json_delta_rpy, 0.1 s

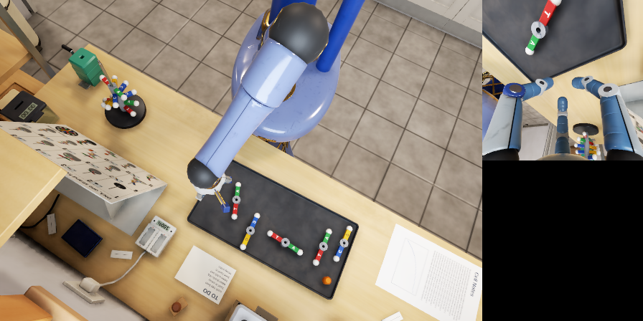R 416 -90 100, -22 -6 -97, 31 -95 -1, 34, tips 0 -25 146, 22 13 146, -22 12 147. Base. Camera 677 28 961, -38 -5 -92, -28 96 6

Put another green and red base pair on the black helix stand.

{"arm": {"position": {"x": 8.2, "y": 18.8, "z": -5.7}, "rotation": {"roll": -0.3, "pitch": -0.1, "yaw": -2.3}}}
